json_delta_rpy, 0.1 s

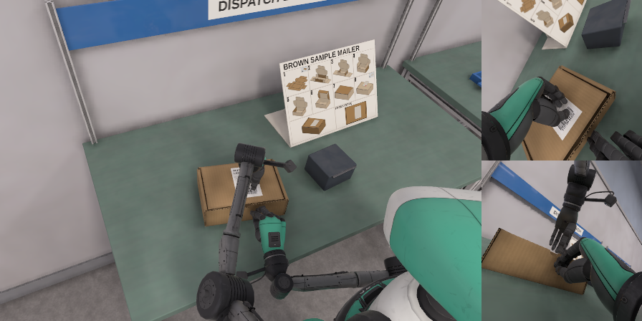R 475 -18 932, 84 -24 -48, 40 -33 86, 0, tips 16 43 123, 24 50 125, 7 49 125, -10 43 56, -22 42 51. L 548 -60 975, -8 7 -99, -70 71 11, 11, tips 15 -34 124, 21 -60 126, 4 -60 126, -13 -59 122, -28 -61 109. Base. Camera 31 397 1834, 53 -41 -74, -55 -84 7

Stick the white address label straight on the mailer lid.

{"left": {"position": {"x": 2.5, "y": -0.9, "z": 0.5}, "grip": 0.17, "index": {"index_x": -0.8, "index_y": 1.1, "index_z": 0.3}}}
